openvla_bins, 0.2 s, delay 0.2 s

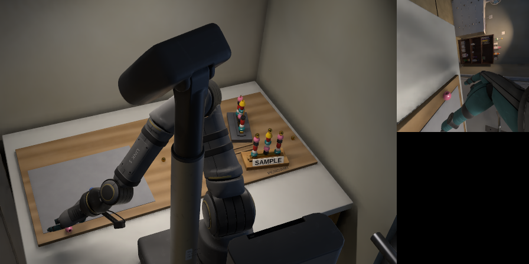R -347 240 1365, -35 26 90, -85 32 -42, 61, tips 13 -11 103, 13 89 104, 6 36 62. Base. Camera 1160, 5 -74 -67

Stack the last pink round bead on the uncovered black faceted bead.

127 131 131 128 128 128 136 128 137 129 128 117 128 128 128 128 128 128 128
